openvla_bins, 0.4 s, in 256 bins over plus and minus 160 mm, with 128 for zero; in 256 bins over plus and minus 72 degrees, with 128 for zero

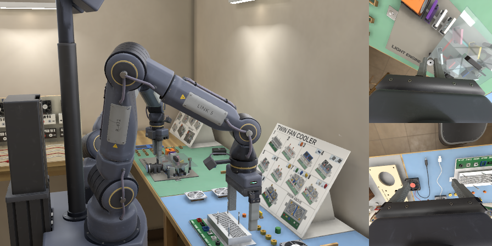R 145 232 1021, 0 98 21, -30 -20 93, 110. L -127 141 1908, 1 98 20, 74 13 -66, 16. Base. Camera 605, 0 -98 -21

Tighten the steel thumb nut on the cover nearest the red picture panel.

128 128 128 128 128 128 255 128 129 128 128 168 137 0 128 128 128
